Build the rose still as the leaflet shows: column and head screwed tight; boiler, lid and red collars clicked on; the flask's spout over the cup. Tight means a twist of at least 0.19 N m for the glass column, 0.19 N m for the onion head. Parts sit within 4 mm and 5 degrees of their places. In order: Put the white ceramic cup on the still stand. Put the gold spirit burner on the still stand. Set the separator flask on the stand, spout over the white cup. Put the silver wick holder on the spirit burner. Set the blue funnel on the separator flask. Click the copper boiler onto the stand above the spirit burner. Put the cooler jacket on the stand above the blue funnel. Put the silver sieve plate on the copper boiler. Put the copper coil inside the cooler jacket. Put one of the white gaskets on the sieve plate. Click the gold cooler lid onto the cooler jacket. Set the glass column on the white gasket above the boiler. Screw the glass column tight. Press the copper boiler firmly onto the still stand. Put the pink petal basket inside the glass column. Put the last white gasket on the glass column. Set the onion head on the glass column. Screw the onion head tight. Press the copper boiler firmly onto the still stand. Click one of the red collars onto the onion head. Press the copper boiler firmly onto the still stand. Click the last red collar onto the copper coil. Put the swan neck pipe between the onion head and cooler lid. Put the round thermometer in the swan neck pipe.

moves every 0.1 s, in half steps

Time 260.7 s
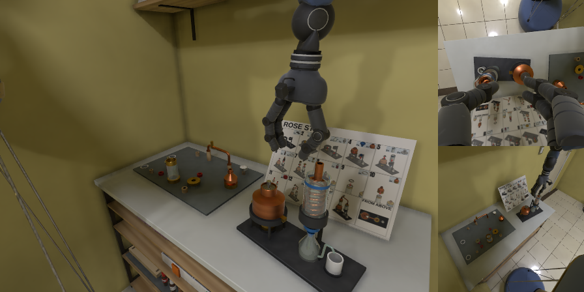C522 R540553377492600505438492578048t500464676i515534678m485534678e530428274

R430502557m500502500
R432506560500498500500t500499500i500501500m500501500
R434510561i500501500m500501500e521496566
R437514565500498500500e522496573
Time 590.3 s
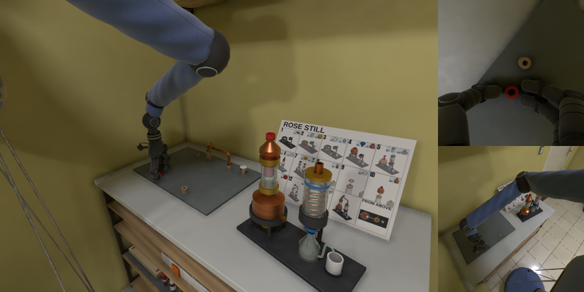C522 R426629485501600501512499599030t500473658i515526660m485525660e493498412

R497500501
Rt500503500i500495500m500495500
Ri500495500m500495500
Rt500502500
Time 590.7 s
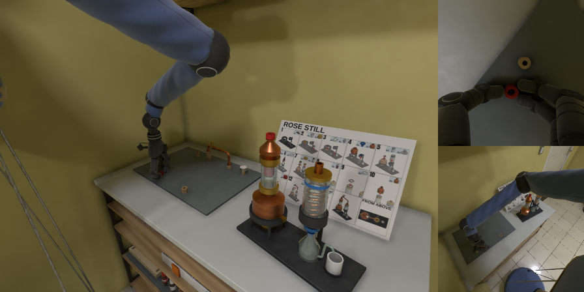C522 R426629485501600501512499599021t500476658i515520660m485519660e493498412

Rt500503500i500495500m500495500
Rt500504500i500495500m500495500
R498500499
Rt500499500i500499500m500495500
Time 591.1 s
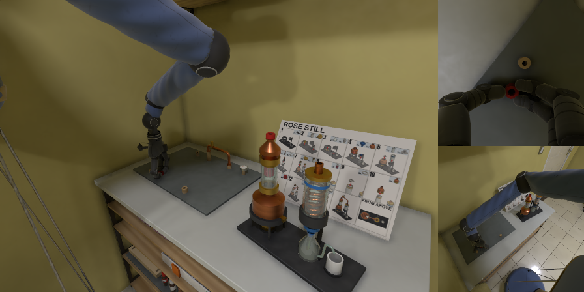C522 R426629485501600501512499599014t500479658i515516660m485515660e493498412

Rt500500499m500500499
Rt500502499i500498499m500499499
hold
R498498499t500503500m500498500
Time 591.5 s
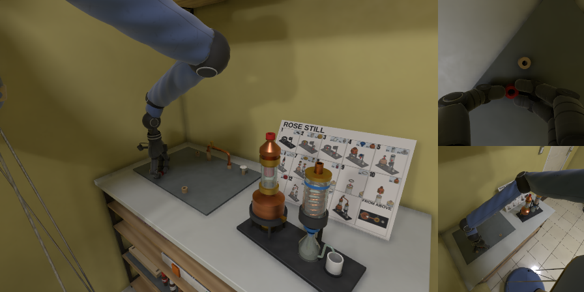C522 R426629485501600501512499599014t500479658i515516660m485515659e493498412

R498494499
R498488499t500503499i500497499
R498482499t500503499m500497499
R498480499
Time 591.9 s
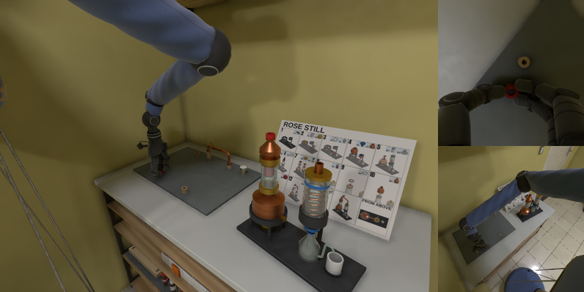C522 R426626485501600501512498599013t500480658i515516660m485515660e494497412

R497480501
R497480501
R496480500
R496484500
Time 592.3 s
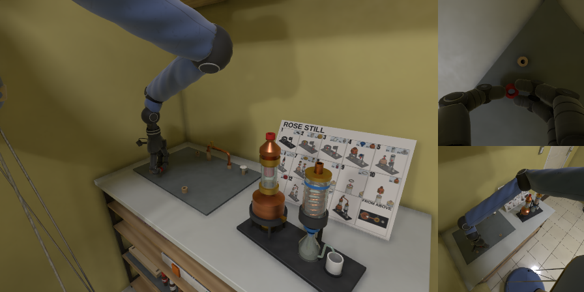C522 R426623485501600501512499599013t500480658i515516660m485515660e495496412

R497490501
hold
hold
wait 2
R500486496
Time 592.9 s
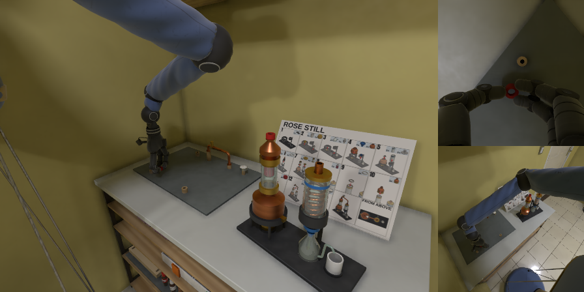C522 R426622485501600501512499599013t500480658i515516660m485515660e495495412

R504472491
R512460484500498500500
R520454474500496500500e533468483
R528448465500494500500
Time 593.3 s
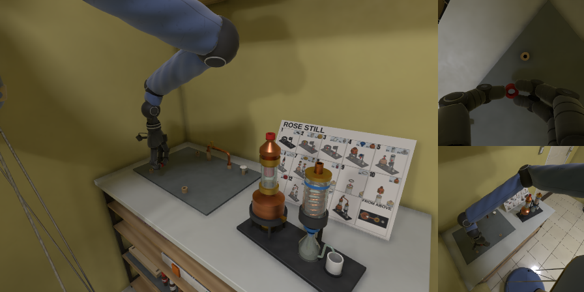C522 R429615482501600502511498599013t500480658i515516660m485515660e500491409

R535446457498492499500
R544448446497490501500
R549450442497488501500e555440456
R550452440497488501500e554420462
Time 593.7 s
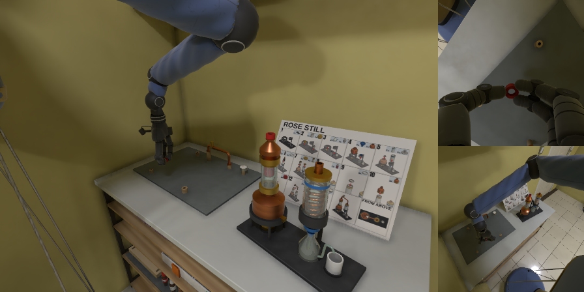C522 R438604471500600502503498600013t500480658i515516660m485515660e511481400

R548452439498488499500e551432456
R550454440498488499500e549452442
R552454441497486501500e548460435
R551454443497486501500e544460433
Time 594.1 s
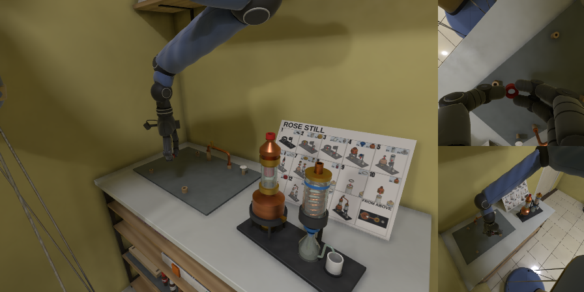C522 R450594458500600502494498600013t500480658i515516660m485515660e522468389

R552454441497488501500e542460429
R550452440498488499500e541458426
R551454438498488499500e538460423
R551454438498486499500
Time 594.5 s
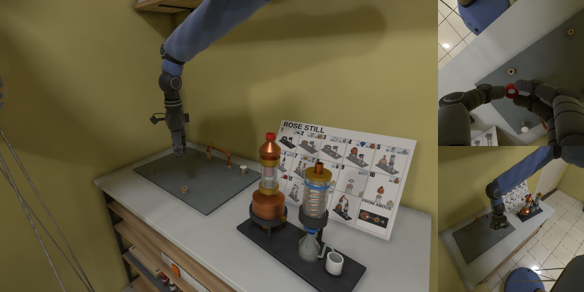C522 R461585445500600501485499599013t500480658i515516660m485515660e530460373

R550456440497486501500
R549458437497488501500
R551458434498488499500e526464408
R551458434498488499500e522464406
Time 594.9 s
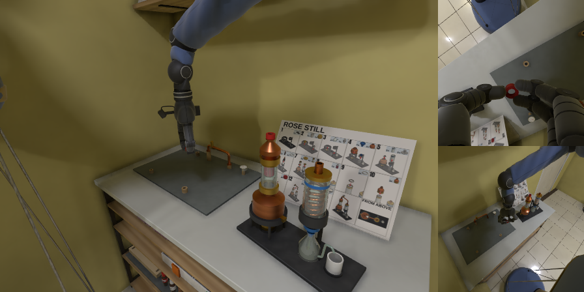C522 R472576431500600501475499597013t500480658i515516660m485515660e536452354

R551458434500488500500e518464400
R548462435500488500500e514470400
R547464436500488500500e510470402
R546464434498488499500
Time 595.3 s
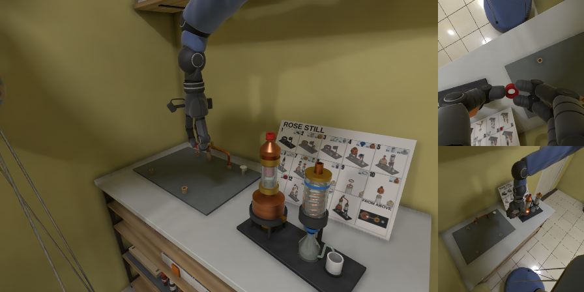C522 R484568417500600502466498594013t500480658i515516660m485515660e540445333

R544464433498488499500
R548462435498488499500
R547466432498488499500
R549464433500490500500e486478393
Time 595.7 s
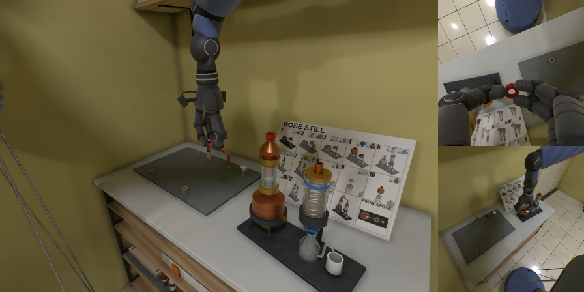C522 R494561403500600501458499591013t500480658i515516660m485515660e539440312

R551462434500490500500e483476394
R551462434500488500500
R550464431498488499500
R552464434498490499500
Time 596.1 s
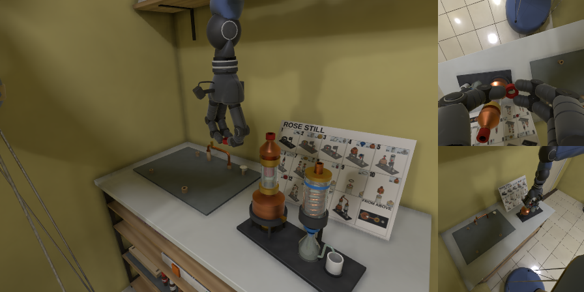C522 R506553388499600502450498587013t500480658i515516660m485515660e535436289

R553472437498490499500
R559478440500492500500
R563484444
R570490448499498497500
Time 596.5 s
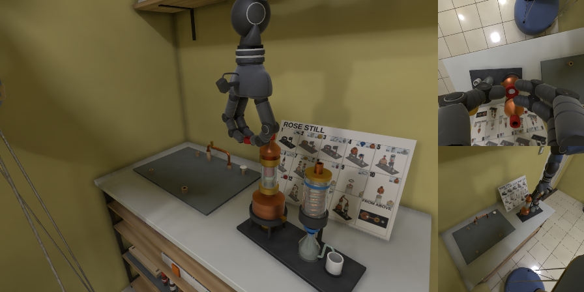C522 R519549375499600502446498584013t500480658i515516660m485515660e528436271

R570494452
R573496456
R573500460
R571504468e491498478
